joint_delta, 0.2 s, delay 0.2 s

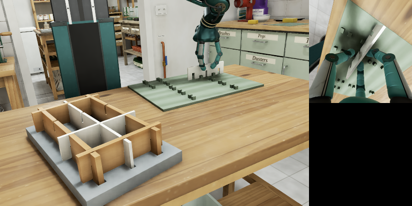R joints -82 37 30 38 -83 61, 71 442 56, 0 0 -100, 98 18 0, 32, tips 0 -25 155, 21 12 154, -21 12 154. Torso joints 842. Base. Camera 976 -11 289, -90 23 -36, 27 96 -6

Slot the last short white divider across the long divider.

R500500500500500500491t500504500i496497499m505497498 B500500500
